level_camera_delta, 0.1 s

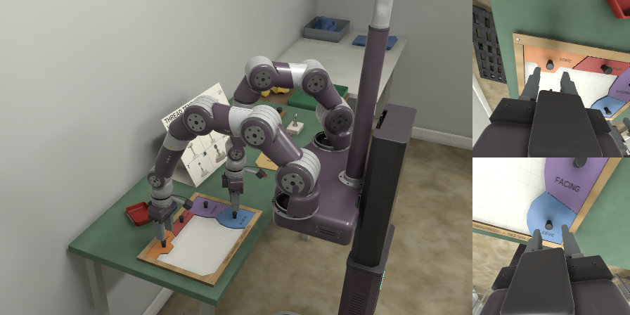R 9 1049 1381, 0 100 0, -9 0 100, 42. L -219 1049 1221, 0 100 0, 44 0 90, 42. Base. Camera 1122, 1 53 85, 100 -1 0

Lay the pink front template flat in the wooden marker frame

R497484515500501500500 L528482508500508499500 B500500500
